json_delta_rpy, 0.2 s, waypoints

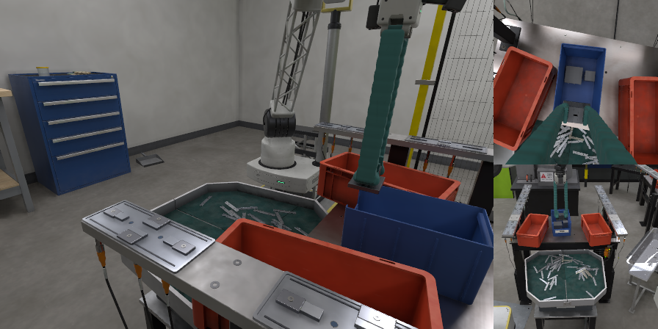R 722 603 301, 0 -1 -100, 100 8 0, 38. Camera 1304 721 510, -75 -56 -36, -61 80 1

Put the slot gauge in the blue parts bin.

{"arm": {"position": {"x": -2.2, "y": 29.0, "z": 0.2}, "rotation": {"roll": 0.7, "pitch": -0.1, "yaw": 0.0}, "grip": 0.14}}
